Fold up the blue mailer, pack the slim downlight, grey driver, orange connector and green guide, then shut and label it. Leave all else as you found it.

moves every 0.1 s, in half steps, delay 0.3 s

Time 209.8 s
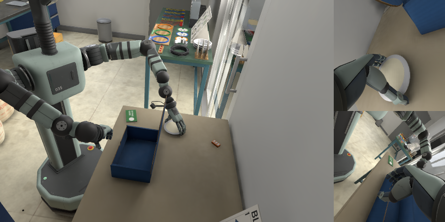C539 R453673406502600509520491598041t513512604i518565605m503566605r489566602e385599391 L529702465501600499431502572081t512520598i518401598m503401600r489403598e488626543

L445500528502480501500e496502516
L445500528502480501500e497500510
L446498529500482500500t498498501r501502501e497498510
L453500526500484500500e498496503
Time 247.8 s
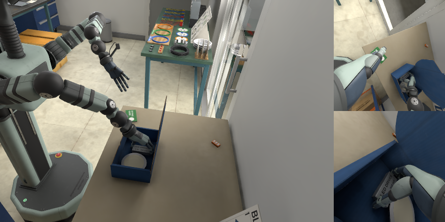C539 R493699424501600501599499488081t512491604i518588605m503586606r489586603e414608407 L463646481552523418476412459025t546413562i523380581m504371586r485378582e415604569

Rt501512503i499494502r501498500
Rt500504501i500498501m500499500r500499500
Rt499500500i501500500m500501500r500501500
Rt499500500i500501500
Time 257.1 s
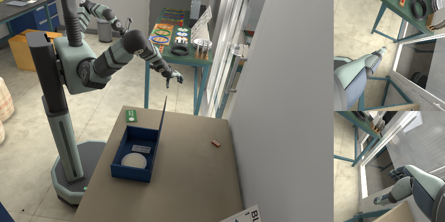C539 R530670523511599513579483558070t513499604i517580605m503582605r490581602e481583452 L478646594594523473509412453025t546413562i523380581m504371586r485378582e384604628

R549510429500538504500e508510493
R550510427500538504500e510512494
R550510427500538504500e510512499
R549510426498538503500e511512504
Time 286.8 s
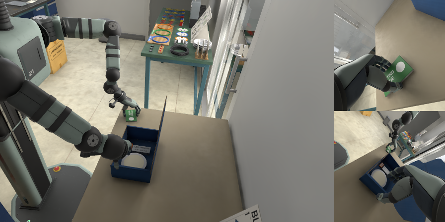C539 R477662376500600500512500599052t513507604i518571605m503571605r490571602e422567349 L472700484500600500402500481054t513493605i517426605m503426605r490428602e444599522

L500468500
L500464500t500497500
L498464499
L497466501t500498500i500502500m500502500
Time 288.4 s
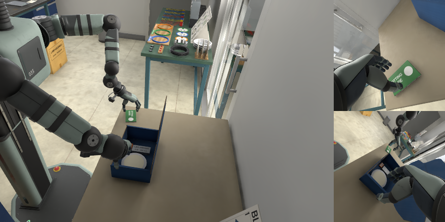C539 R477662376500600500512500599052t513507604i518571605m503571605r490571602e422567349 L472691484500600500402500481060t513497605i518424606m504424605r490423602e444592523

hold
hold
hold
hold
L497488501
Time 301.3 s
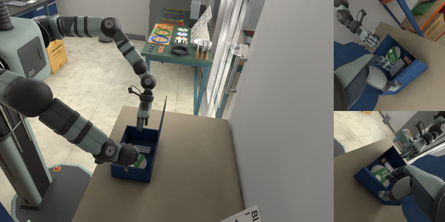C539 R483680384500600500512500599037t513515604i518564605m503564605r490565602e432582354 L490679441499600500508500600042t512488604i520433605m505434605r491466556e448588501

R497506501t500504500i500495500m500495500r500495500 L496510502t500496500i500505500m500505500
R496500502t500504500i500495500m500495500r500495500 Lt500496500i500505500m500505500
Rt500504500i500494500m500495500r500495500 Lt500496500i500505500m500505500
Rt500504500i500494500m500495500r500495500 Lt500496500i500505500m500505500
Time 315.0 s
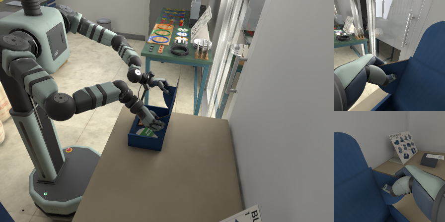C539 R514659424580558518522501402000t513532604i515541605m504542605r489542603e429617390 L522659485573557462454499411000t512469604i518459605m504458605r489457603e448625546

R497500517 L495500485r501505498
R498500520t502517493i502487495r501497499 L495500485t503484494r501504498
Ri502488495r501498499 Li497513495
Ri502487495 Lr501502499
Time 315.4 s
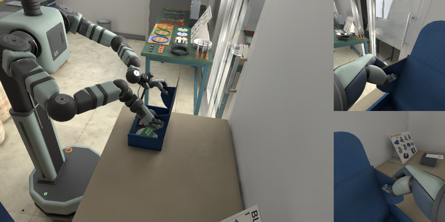C539 R514659426580557518521501402000t513532604i514543605m504542605r490540601e429618391 L521659483573557462454499411000t513469604i516458605m503458605r489460602e448626545

Rt502516494 Lt500485494i495514494
hold
hold
Rt501516494r500499499 Lt499484493i494514493m500501499r499500500
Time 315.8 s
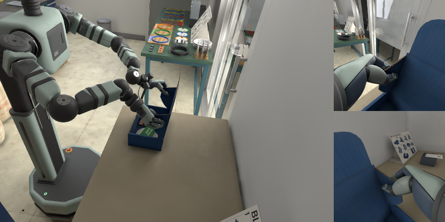C539 R514659427580557517521501402000t514533604i514543605m504543605r490540601e429620392 L521659482573557463455499411000t515469604i522457606m503459604r490462601e448626543

R498500512
R498500508 L498496496
R497500501 L498498503t499485494i497513494m500503499r501502499
R498500499502496501500 L500498509500504500500
R499500497502492501500t501516493i502487495r500499500 L500500509500508500500
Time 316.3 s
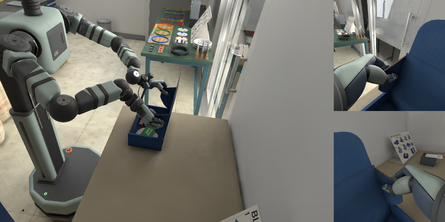C539 R514659427580557518521501402000t513532604i514543605m504542605r490540601e429620392 L521659482573557463455499411000t514468604i518457606m503458604r489461601e448626543

R500500496500488500500 L501500510500512500500
R501500494500486500500 L504500509499514502500i500511496r500501499
R502500492502484501500 L505498512499514502500
R502500492502484501500t500513495i501491496m500498498r500499499 L503500511498516499500t500488496i500508497m501502499
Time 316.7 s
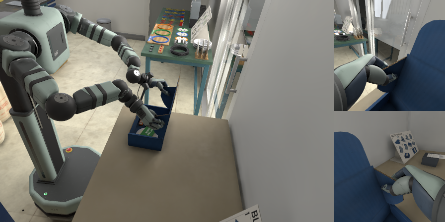C539 R514659426579557521525502403000t513531605i515542605m504542604r490540601e429617390 L521659483571557460452499413000t513469604i516458605m503458605r490461601e448625546

R499498493500486500500t500505499i500497500m500499500r500499500 L502500508498514499500t500496499i500503499m500501500r500501500
R498498496500488500500t500501500i500501500m500501500r501500500 L501500507499512502500t501500500i500499500m500500499
R498498499500490500500t500501500i499502501r500501500 L500500504499510502500t500500499i500498500m500499500r501500500
R498498499500490500500t500500499m500501500 L498500503500510500500t500500499i500497501m500499500
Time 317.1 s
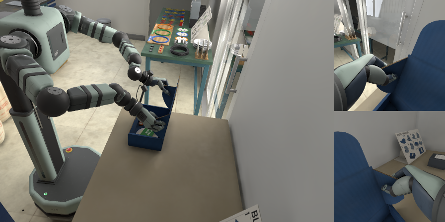C539 R514659424576557530535502406000t513530604i516541605m504542604r490541602e427608385 L522659485567557452442499418000t513470604i516459605m503458605r490459601e449622551

R498498499500490500500i499502500m500502500r500501500 L498498503500510500500t500500499i500494501m500498500r500499499
R497498498500490500500m500501500 L498498503500510500500i500497500
R493498496500490500500t500497500i499507501m500504500r500504500 L496496507498510499500t500504500i499493500m500496500r500496500
R486498492501488498500t500493500i500514500m500509501r500508499 L489496515498512499500t500507500i500491499m500490500r499487500
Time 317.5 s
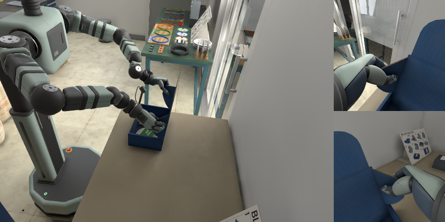C539 R514659424574558536542502409002t513529605i516543605m504543605r490543602e425604382 L522659485562558447436498423002t513471604i516457606m503457605r490459602e449619555

R468498479501486498500t500489500i500520499m500512501r500511500 L473496531498514499500t499510501i501486500m500487501r499482501
R450496467500484500500t500489500i501515499m500513500r500512500 L457496547500516500500t499511501i501486500m500486501r500485500
R438496463500484500500t500489500i502512499m500511500r500514501 L451496555500516500500t500511500i501487500m500487500r501488500
R444494466501484498500t500492500i502507500m499510500r500511500 L454496552500516500500t500508500i501491500m500491500r501493500
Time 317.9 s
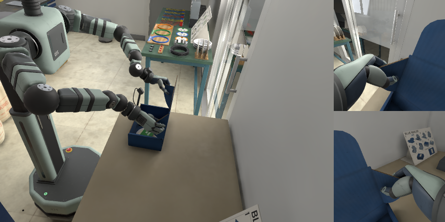C539 R513659422571557542549502413013t513524604i515549606m504550605r490548601e422602379 L521659487558557442430498429013t513476604i516451605m503450604r489450602e449617560

R464498478501488498500t500496500r500508500 L472498533497510501500t500504500
Rt500499500 L490498513t500501500
Rt500501500m500501500 L500500500500502500500t500499500
hold
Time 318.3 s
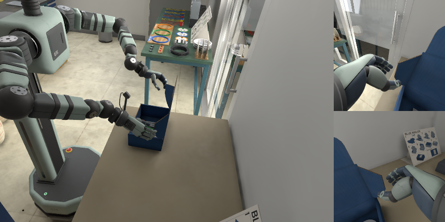C539 R501658415566557549559502419040t513512604i517564605m504564605r490563602e409600370 L512659497551557436423498437039t513488604i517436606m503435605r490435602e445611575

hold
hold
hold
L498498503
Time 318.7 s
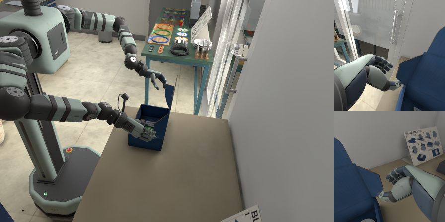C539 R501659415565557550560503420041t513513604i517565605m503566605r490566602e406600369 L512659497550557435422498438040t513487604i518434606m503435605r490434602e444610577

R497498501 L498498503
hold
hold
R517498482502486501500t500497500i500504500m500503500r500504500 L522498515500512500500t500503500i500497500m500497500r500496500
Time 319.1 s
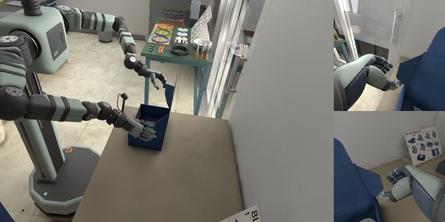C539 R501659415565557550560502420041t513513604i517565605m503566605r490566602e406600369 L511659498550557435422498438040t513487605i518434606m503435605r490434602e444610577

R539500464502472501500t500493500i500507500m500507500r500507500 L543500529499526502500t500506500i500493500m500493500r500493500
R550500457502464501500t500491500i500509500m500509500r500509500 L555498536499532502500t500509500i500491500m500490500r500490500
R548498465502464501500 L555500533497534501500
R542496478500464500500t500496500r500504500 L551498524498534499500
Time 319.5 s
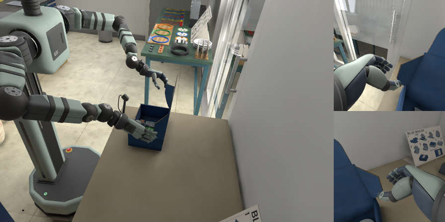C539 R503659412562556555565503424044t513512604i517567605m503567605r490568602e406600369 L514658499547557432419498442043t513488605i518433606m503433605r490432602e444609578

R537498496500464500500 L541500512498534499500t500502500
R533498512503464499500 L532498493497534501500
R530498520503466499500 L525500480497534501500
R520498525501472498500 L522500473500534500500
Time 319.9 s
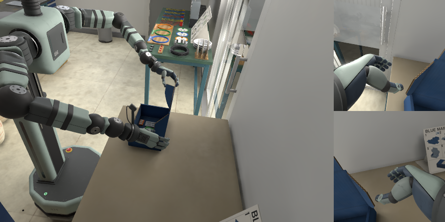C539 R513659406545556569582504443059t513504604i517575605m503575605r490576602e408599370 L525659504528556423407497463059t512496605i518425606m503424605r490424602e443605581

R508498527500482500500 L519500471500532500500
R494498527500492500500 L503496474498520499500
R487494527 L484498479
R481496529 L474498481
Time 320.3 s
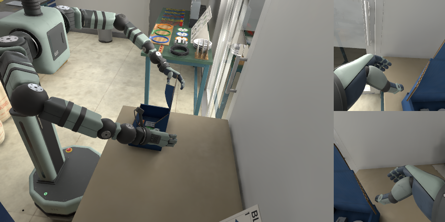C539 R518659411529555578593504463060t513503604i517575605m503575605r490576602e416600375 L531659500508556418401496487060t512497605i518425606m503424605r490424602e446605575

R480496528 L474496481
R482498527500498500500 L475498479
R486498529500496500500t501499500 L474498476500502500500e497508501
R490498534500490500500 L478498474500508500500e502508492
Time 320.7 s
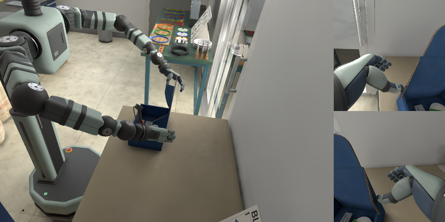C539 R516659416527555579594504465059t512504604i517575605m503575605r490576602e417599375 L528659495503555417400496493060t512497605i518425606m503424605r490424602e447606572

R492498535500486500500t501498500 L482498471500512500500t501501500
R496498532500484500500t502498500 L485498471499516502500
R497498533502484501500t502498500 L488498468497518501500
R501498535502482501500 L493498468498520499500t502501500
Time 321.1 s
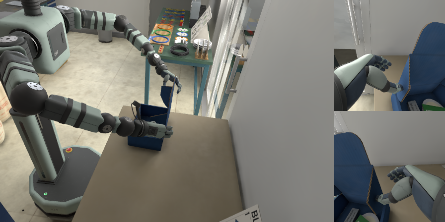C539 R513659422523555580595504470059t511504604i517575605m503575605r490576602e416599375 L524659490501555417400496497059t512496605i518425606m503424605r490424602e447606572

R503498531501482498500 L494498469500520500500
R503498520501488498500t503498500 L495498481500514500500
R500498509 Lt503501500
hold
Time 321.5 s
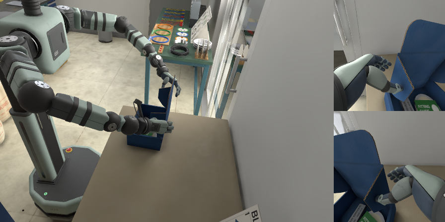C539 R513659428513555583598505482060t511503604i517575605m503575605r490576602e420599377 L522659483489555417401496510060t512497605i518425606m503424605r490424602e449606568

hold
R496498511498502495500t501504500i500496500m500496500r500496500 L495498493498500495500t501497500i500501500m500504500r500503500
R495498520498502492500t501503500i500497500m500499500r500494500 L494500483498500492500t500493500i500505500m500506500r500506500
R497500526499502493500t501510500i500494500m500497499r500493500 L495502476t500490500i500508500m500509500r500509500
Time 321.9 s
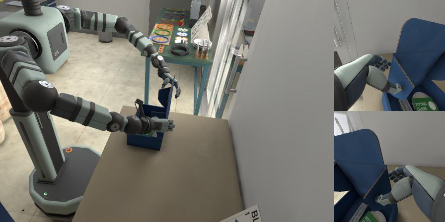C539 R514659430510554583599504486061t512502604i517575605m503575605r490576602e422600379 L521659481485555418401496515060t512498604i518425606m503424605r490424602e450606565

R500500525t501515500i500491500m500496500r500494500 L497500477500500496500t500488500i500510500m500510500r500511500
R504500525t501520498i500488499m500493499r500495500 L498500478499500497500t500488500i500510500m500511500r500511500
R507500525498502499500t501510499i500494500m500496500 L498500478t500502500i500510500m500511500r500511500
R509500521t500506499i500494500m500494500r500496500 L500500479t500501500i500502500m501500500r500505500
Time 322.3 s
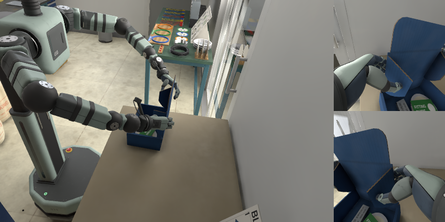C539 R513659434513554583599500485047t513511604i517568605m503572605r490569602e422600379 L521659477487555417401500515044t513490604i518433606m503433605r490433602e450607563

R509498517t500505499i500493499m500494500r500494500 L500498479t500493499i500503499m500499499
R506498510t500501500i500497500r500492500 L501498487t502481497i500507498m500501499r499499500
R502498508t501502500i500497500m500496500r500493500 L501498494t502485498r500502499
R503498506t501504500i500496500m500497500r500495500 L502498497t502488498i500508498m500504499
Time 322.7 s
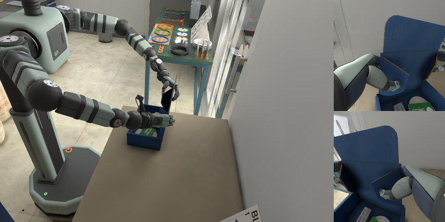C539 R515659437514555583599500484030t513521603i517561605m503565605r490565602e424600381 L521659473487554417401500515036t512488604i518439606m503439605r490442602e451608561

R503500506t501506500i500495500m500497500r500497500 L501498498t500491498i500510498m500506499
Rt501507499i500495499m500497500r500497500 L500498500
Rt501508498i500495499m500496499r500497500 Lt499499500i500505499m500503500
Rt500505499m500497500r500496500 Lt500499500i500504499m500502500
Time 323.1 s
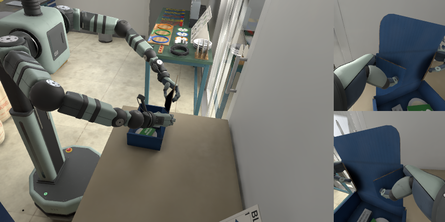C539 R517659438514555583599500484024t513523603i517557605m503560605r490557602e425600382 L522659471487554417401500515019t513475603i518444604m503442604r490443601e452608558

Lt500498500i500504500
Rm500498500
Rt501506499i500496500 Lt500496499i500504499m500501500
Rt501508497i500495499m500498499r500498499 Lt500495499i500505499m500502501
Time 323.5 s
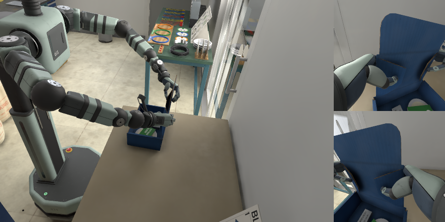C539 R517659439514555583599500484016t513527603i517554604m503556605r490553602e426601382 L522659471487554417401500515014t513474603i518448604m503447604r490443601e452608558

Rt501509497
Rt500509497i500493498m500497499r500498499 Lm500502500
Rt500507498m500497500 Lt500495499i500505499
Rt499500501i500497500m500499501r500500501 Lm500502500
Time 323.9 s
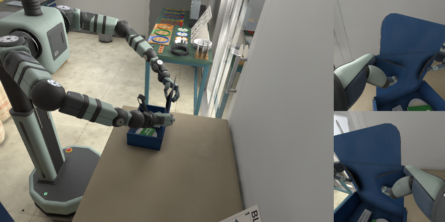C539 R517659439514555583599500484011t513530602i517552604m503554604r490552602e426601382 L522659471487554417401500515013t513474603i518449605m503448604r490443601e452608558

Rm500500501 Lt499495499
Rt500502500i500497500m500499501 Lt499495499m500502500
Rt500504499i500496499m500498500r500498499 Lt499494499i499505499
Rt500505499 Lt500493498i499506498m500502499
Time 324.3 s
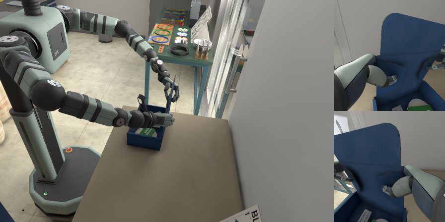C539 R517659438514555583599500484008t513531603i517550604m503552604r490551602e426601382 L522659471487554417401500515010t513472603i518450605m503450605r490443601e452608558

Ri500496499m500498500 Lt500491497i499507498m500503499
Lt500491497
Lm500503499
R496498500t500502500i500499500m500500499 L495498504t500497499i500503499m500501499
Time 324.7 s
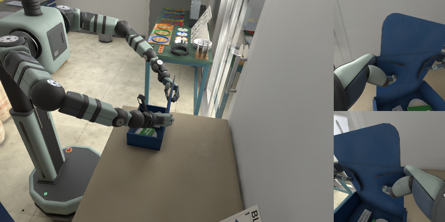C539 R517659438514555583599500484007t513531603i517549605m503551604r490550602e426601382 L522659471487554417401500515006t512470603i517452604m503451604r490443601e452608558

R493496501t500501500 L493498505t501500500i500500499m500499500
R490496497t500500499i500500499m500501500r500501500 L491496508t500501500i500499500
R488496493t500500499i500501499 L490496513t500501500m500499500r500499500
R486496488t500499499m500501500r500501500 L492496518i500499500m500499500r500498500
R486498485m500501500 L493498521i500501500
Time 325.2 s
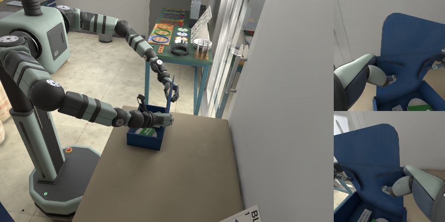C539 R516659438514555583599500484008t513530604i517550605m503550604r490550602e425601382 L522659472487554417401500515007t512471603i517451604m503451604r490443601e452608558

R487498483t500498500i500503500m500504500r500504500 L493498524t500502499i500498499m500497499r500496500
R488498481t500492501i500509501m500509500r500510500 L493498524t500508500i500492499m500491499r500492500
R490498481t500487500i500513500m500514499r501510499e491510492 L497498526t500513500i500487499m501486499r500489501
R492498482t500494500i500507500m500503500r500503500e491512492 L498498524t501506501i500493500m501493500r500498501
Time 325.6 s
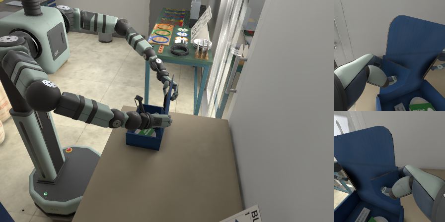C539 R514659436514555583599500484014t513526603i517552605m503553605r489552602e423600380 L521659475488554417401501515013t512473604i517448605m503448605r490441601e451608561

R492500482t500494500i500502500m500500501r500501500e495504497 L497498521t501507501i500497501m500498501r500498500
R494498483t500493500i500501500m500501500r500503501 L499498522t501508500i500498501m500499501r500497500e495502509
R494498483t501490500i500504500m500506500r500508500 L500500521t501510500i500495501m500495501r500492500
R495500485t501491500i500508500m500509500r500510500 L501502519t500508500i500492500m500492500r500489500
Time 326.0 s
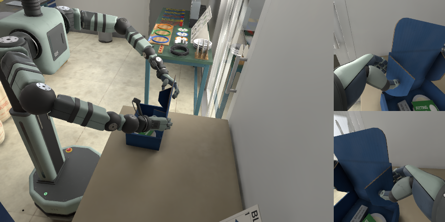C539 R513659431514555583599500484034t512516604i518564605m503562605r490561602e420601378 L521659480488554417401501515034t512484604i517437605m504437604r490434602e450607565

R498496487t500495500i500507500m500508500r500508500 L503494515i500493500m500493500
R497498485t500503500i500501500m500501500r500501500 L502498517t500498500i500499500m500499500r500499500
R497498480t500501500i500502500m500502500r500502500 L502498522t500501500i500498500m500498500r500499500
R498498471t500499500i500503500m500503500r500503500 L505498528t500501500i500497500m500497500
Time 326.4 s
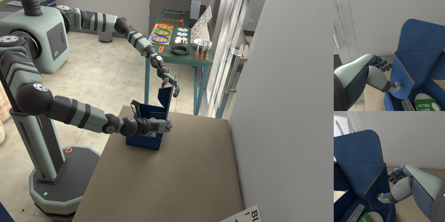C539 R512659427514555583599500484052t513506604i518570605m503570605r490570602e419601376 L521659484487554417401500515051t513494604i517430606m504430605r490423602e449607567

R497498461m500503500r500503500 L508498539r500499500
R495498456 L510498547r500501500
R495498468 L507498536r500502500
L501498514r500503500
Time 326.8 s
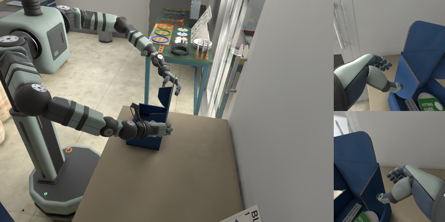C539 R512659422514555583599500484053t513507604i518572605m503572605r490573602e418601376 L522659488487554417401500515054t513494605i517428606m503428605r490423602e448607569

Lr500503500
hold
hold
hold
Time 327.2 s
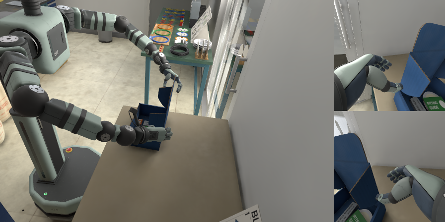C539 R512659417514555583599500484055t513506604i518573605m503573605r490573602e417601375 L524659494487554417401500515055t513495605i518427606m503427605r490426602e448607571

hold
R499496502 L497500501
hold
R499498502
hold
L497498501
R501482507495500502500t500504500i500497500m500497500r500497500 L483504502504502498500t500497500i500501500m500503500r500503500
R507442520481498505500t500507500i500495500m500495500r500495500 L448516503512508491500i500500499m500501500
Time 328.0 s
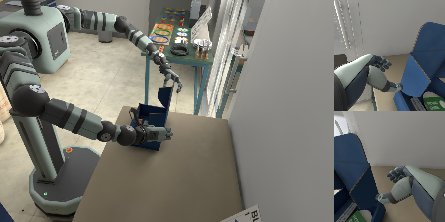C539 R512659417514555583599500484055t513506604i518573605m503573605r490573602e417601375 L524659493487554417401500515055t513495605i518427606m503427605r490426602e448607571

R512408535468498507500i500495500m500495500r500495500 L416526505520512486500t500489500i500505500m500503500
R512398548461498508500t500501500i500498500m500498500r500495500 L402534506522514485500t500499500i500501500m500501500e477488544
R512402555460498510500t500506500i500496500m500498500r500497500 L402536506524516486500i500501500e479496537
R516410562460500510500t500500501i500499500m500499500r500499500 L403540500523516488500e486494524
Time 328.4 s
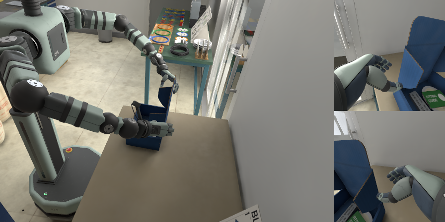C539 R513652419512561578599501484047t513510604i518570605m503569605r490570602e417597375 L518662493487560421402503519052t513492605i518427605m503428605r490429602e447606574

R518420570461500508500t500502500i500498500 L411540495523514488500e491492516
R519430580463498509500t500499500m500499500 L417546492524514486500e496500507
R520436590463498509500 L433544492519514488500e496512502
R522444600463500509500m500499500r500499500 L459540495510508494500
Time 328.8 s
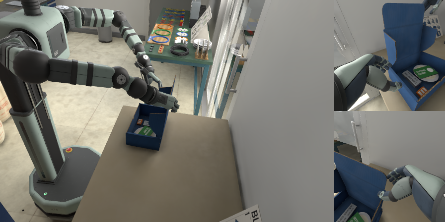C539 R517632432506583555599503484042t513513605i518567605m503567605r490567602e424573386 L495671494486575435406510531050t513491605i518429605m503429605r490429602e442603583

R518462593466500508500t500503500i500497500m500497500r500497500 L484532500
R510496568476500505500t500505500i500495500m500495500r500495500 L496524502
R503524539487500502500i500495500m500495500r500495500 L498516499
R498546512t500504500i500495500m500495500r500495500 L498512496
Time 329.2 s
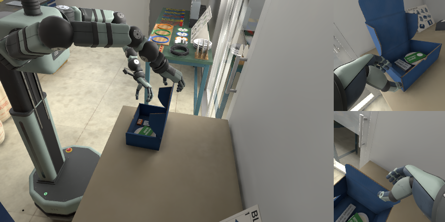C539 R521622448501594534599505484041t513513604i518566605m503566605r490566602e432562403 L487679493487581443408512538050t513492605i518429605m503429605r490429602e441605583

R494550499t500504500i500495500m500495500r500495500 L496510495
R493550496t500504500i500495500m500495500r500495500
R496542500t500504500i500495500m500495500r500495500
R496528500t500504500i500495500m500495500r500495500 L498504499
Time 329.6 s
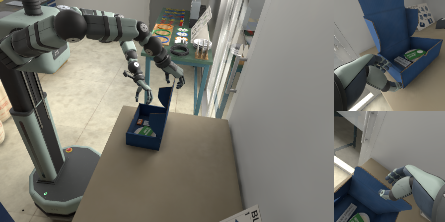C539 R522627455499597526598506484029t513518604i518560605m503560605r490560602e437561416 L487683494487581443408512538050t513492605i518429605m503429605r490429602e441608582

R497514498t500504500i500495500m500495500r500495500
R497508498t500504500i500495500m500495500r500495500
R497508498t500504500i500495500m500495500r500495500
R497508498t499505500i500495500m500495500r500495500
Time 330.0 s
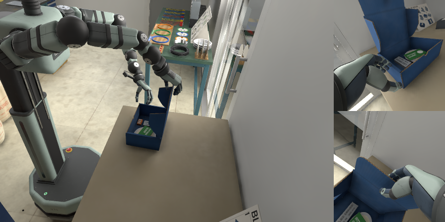C539 R522635455499596526599505484017t513523605i517553605m503553605r490553602e438565415 L487683494487581442408512538049t513492605i518430605m503429605r490429602e441608582

R499508497t499505500i500495500m500495500r500495500
Rt500505500i500494500m500495500r500494500 Li499500501
Rt500505500i500495500m500495500
Rt500505500
